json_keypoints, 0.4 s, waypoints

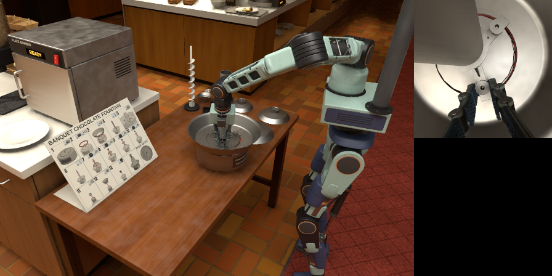R 468 168 139, 3 -22 -97, -98 -20 1, 23. Base. Camera 151 1313 923, 27 -80 -54, -95 -33 1
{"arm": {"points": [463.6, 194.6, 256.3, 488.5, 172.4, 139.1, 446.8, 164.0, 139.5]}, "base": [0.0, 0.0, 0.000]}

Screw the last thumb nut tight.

{"arm": {"points": [465.6, 194.7, 256.3, 483.4, 169.9, 139.3, 452.7, 166.7, 139.3]}}
